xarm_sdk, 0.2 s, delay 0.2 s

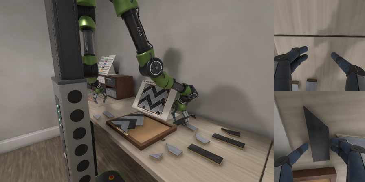R 525 -257 820, 0 -3 -100, 2 -100 3, 57, tips 0 -38 145, 12 36 146, -12 37 146. L 227 445 860, -3 0 -100, 100 -6 -3, 59, tips 0 39 146, 12 -38 146, -12 -38 146. Base. Camera -252 -744 1235, 61 77 -21, 78 -62 -1
right.set_servo_cartesian([525.0, -257.1, 819.5, 178.1, 0.1, 1.1])
right.set_gripper_position(386)
right.move_thumb(0.0, -37.7, 145.2)
right.move_index(11.5, 36.5, 146.2)
right.move_middle(-11.5, 36.8, 146.4)
left.set_servo_cartesian([227.2, 444.9, 860.4, -178.2, 0.2, 86.5])
left.set_gripper_position(400)
left.move_thumb(0.0, 38.8, 146.0)
left.move_index(11.5, -37.6, 146.5)
left.move_middle(-11.5, -37.6, 146.5)
base.move(0.0, 0.0, 0.0)

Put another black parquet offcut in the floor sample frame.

right.set_servo_cartesian([525.0, -257.2, 819.4, 178.1, 0.1, 1.1])
right.set_gripper_position(291)
right.move_thumb(0.0, -29.5, 145.3)
right.move_index(11.5, 28.6, 146.3)
right.move_middle(-11.5, 28.9, 146.4)
left.set_servo_cartesian([227.3, 444.9, 860.3, -178.2, 0.2, 86.5])
left.set_gripper_position(401)
left.move_thumb(0.0, 38.6, 146.0)
base.move(-0.1, 0.0, 0.0)
